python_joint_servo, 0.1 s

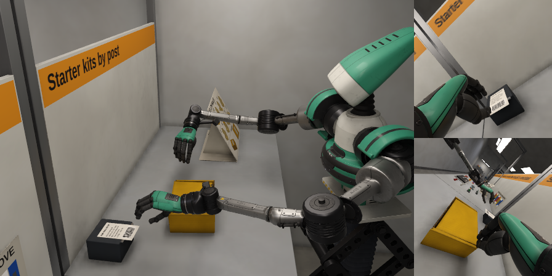R joints 57 48 -34 64 112 -79 -73, 578 -285 154, 15 35 -92, 27 89 38, 0, tips 15 38 125, 21 51 126, 4 50 125, -12 51 121, -28 53 109. L joints 79 33 -90 77 -2 -30 88, 726 81 144, 62 -16 -77, -74 20 -64, 26, tips 15 -26 124, 21 -67 125, 4 -67 125, -13 -68 122, -27 -70 109. Torso joints 297. Base. Camera 648 1073 809, -10 -92 -38, -99 11 0
right.servo_j([0.988, 0.844, -0.598, 1.119, 1.961, -1.377, -1.282])
right.gripper.move(0.000)
right.move_thumb(0.015, 0.038, 0.125)
right.move_index(0.021, 0.051, 0.126)
right.move_middle(0.004, 0.050, 0.125)
right.move_ring(-0.012, 0.051, 0.121)
right.move_little(-0.028, 0.053, 0.109)
left.servo_j([1.386, 0.573, -1.570, 1.345, -0.042, -0.525, 1.538])
left.gripper.move(0.026)
left.move_thumb(0.015, -0.026, 0.124)
left.move_index(0.021, -0.067, 0.125)
left.move_middle(0.004, -0.067, 0.125)
left.move_ring(-0.013, -0.068, 0.122)
left.move_little(-0.027, -0.070, 0.109)
torso.move(0.297)
base.move(0.000, 0.000, 0.000)

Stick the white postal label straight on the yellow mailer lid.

right.move_thumb(0.015, 0.041, 0.124)
right.move_index(0.021, 0.050, 0.126)
right.move_ring(-0.012, 0.051, 0.122)
left.servo_j([1.127, 0.534, -1.351, 1.279, -0.597, -0.477, 1.814])
left.move_thumb(0.015, -0.026, 0.125)
left.move_index(0.021, -0.068, 0.126)
